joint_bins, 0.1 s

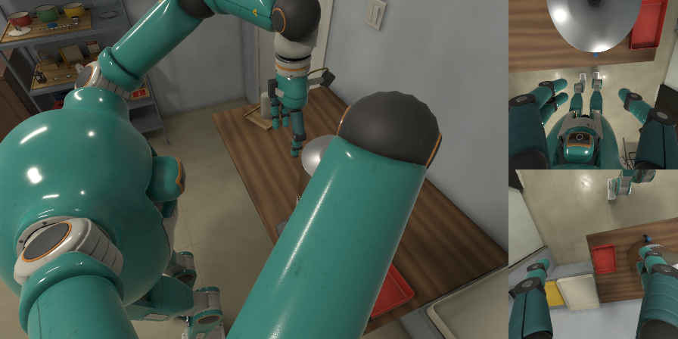R joints 115 90 -71 103 116 -109 -46, 397 -331 385, 0 0 -100, 0 100 0, 126, tips 0 -75 146, 12 74 147, -12 74 147. L joints 135 35 -86 78 -55 93 -19, 429 -40 374, 0 0 -100, 0 -100 0, 75, tips 0 46 146, 12 -45 147, -12 -45 147. Torso joints 468. Base. Camera 262 -472 770, 14 66 -74, 97 -24 -3

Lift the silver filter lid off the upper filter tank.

128 128 128 129 128 128 128 255 128 128 128 128 128 128 128 128 128 128 128 128 129 128 128 129 152 128 128 128 128 128 128 128 128 128 128 149 125 134
